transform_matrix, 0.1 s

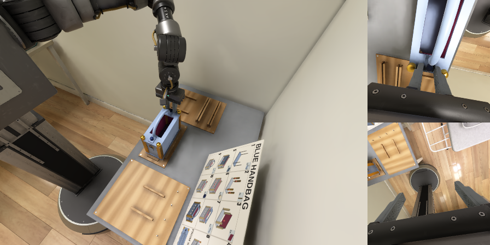R 336 -154 456, 0 0 -100, 0 -100 0, 110. L 381 442 154, 0 0 -100, -99 -12 0, 24. Camera 676 56 735, -29 50 -82, 85 53 2
right matrix: 1.000 -0.001 0.000 0.336 -0.001 -1.000 0.000 -0.154 0.000 0.000 -1.000 0.456; gripper: 0.110
left matrix: 0.120 -0.993 0.003 0.381 -0.993 -0.120 -0.003 0.442 0.003 -0.003 -1.000 0.154; gripper: 0.024

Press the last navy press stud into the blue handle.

right matrix: 1.000 -0.002 0.000 0.336 -0.002 -1.000 0.000 -0.154 0.000 0.000 -1.000 0.456
left matrix: 0.118 -0.993 0.003 0.380 -0.993 -0.118 -0.001 0.443 0.001 -0.003 -1.000 0.158; gripper: 0.029
